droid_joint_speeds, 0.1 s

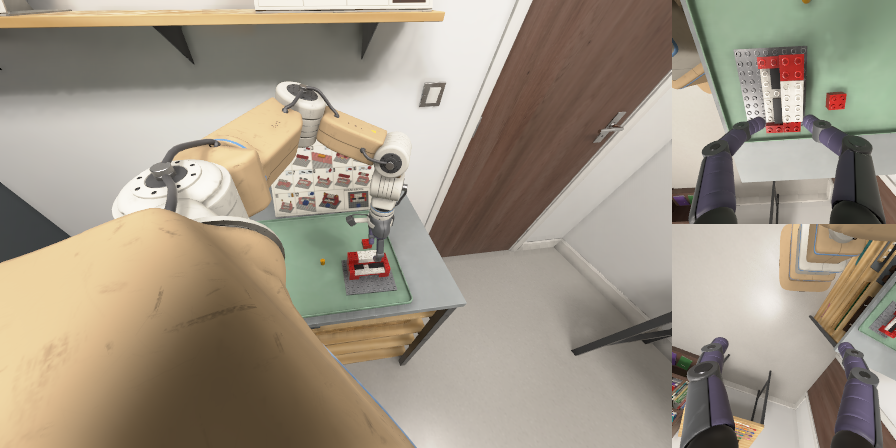R joints 149 27 -103 114 -83 54 84, 282 -200 456, 0 0 -100, 0 100 0, 126, tips 0 -74 146, 0 74 147. L joints 92 49 -110 99 -72 -2 23, 374 357 120, 0 1 -100, 45 89 1, 43, tips 0 30 146, 0 -30 146. Torso joints 602. Base. Head 58 46. Camera 59 69 653, 37 59 -72, 84 -54 0

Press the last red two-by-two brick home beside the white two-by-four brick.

[0.00, 0.00, 0.00, 0.00, 0.00, 0.00, 0.00, 0.00, 0.000, 0.000, 0.000, 0.000, 0.000, 0.000, -0.11, -0.06, -0.11, -1.12, 0.18, 0.34, -0.91, 0.64, 0.000, 0.000, 0.000, 0.000, 0.000, 0.000, 0.000, 0.000, 0.000, 0.00, 0.00, 0.00]
